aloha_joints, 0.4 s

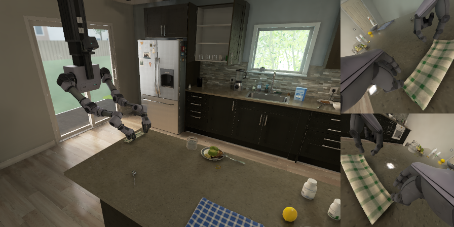R joints 41 -10 50 16 -55 -26, 683 -90 40, 0 14 -99, 88 46 7, 20, tips 15 29 124, 22 64 125, 5 64 125, -11 40 66, -27 37 60. L joints 42 -10 47 16 -54 -26, 688 88 40, 1 -14 -99, -88 46 -7, 20, tips 15 -29 124, 22 -64 125, 5 -64 125, -11 -40 66, -27 -38 60. Torso joints 600. Base. Camera 1728 -1113 852, -49 79 -37, 85 53 0
[0.733, -0.180, 0.819, 0.279, -0.940, -0.462, 0.21, 0.015, -0.029, 0.124, 0.022, -0.064, 0.125, 0.005, -0.064, 0.125, -0.011, -0.040, 0.066, -0.027, -0.038, 0.060, 0.708, -0.179, 0.868, 0.275, -0.968, -0.457, 0.21, 0.015, 0.029, 0.124, 0.022, 0.064, 0.125, 0.005, 0.064, 0.125, -0.011, 0.040, 0.066, -0.027, 0.037, 0.060, 0.600, 0.000, 0.000, 0.000]

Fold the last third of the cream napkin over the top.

[0.696, -0.196, 0.933, 0.335, -1.109, -0.679, 0.35, 0.015, -0.023, 0.124, 0.023, -0.071, 0.125, 0.005, -0.072, 0.125, -0.011, -0.040, 0.067, -0.027, -0.037, 0.059, 0.678, -0.192, 0.971, 0.338, -1.133, -0.675, 0.37, 0.015, 0.021, 0.124, 0.023, 0.071, 0.125, 0.005, 0.072, 0.125, -0.011, 0.040, 0.066, -0.027, 0.037, 0.060, 0.600, 0.000, 0.000, 0.000]
